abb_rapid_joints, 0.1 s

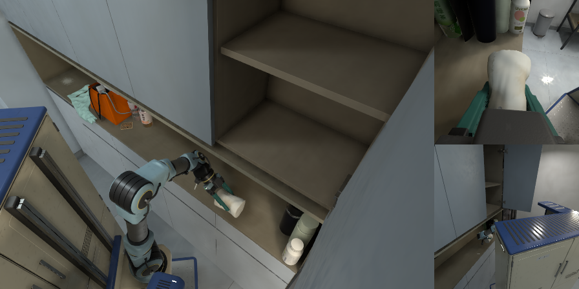R joints 64 3 28 126 -55 69 123, 332 -488 93, -48 -57 -67, -76 65 0, 51. Torso joints 446. Camera -233 -380 1113, 66 -6 -75, -10 -100 0
MoveAbsJ [64.3,3.1,27.9,125.6,-54.6,68.6,123.0], vmax, fine, tool0;
g_MoveTo 50.6;
Set_torso [446.1];

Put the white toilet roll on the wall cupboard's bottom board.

MoveAbsJ [63.1,5.0,28.8,124.6,-55.1,70.8,125.3], vmax, fine, tool0;
g_MoveTo 65.5;
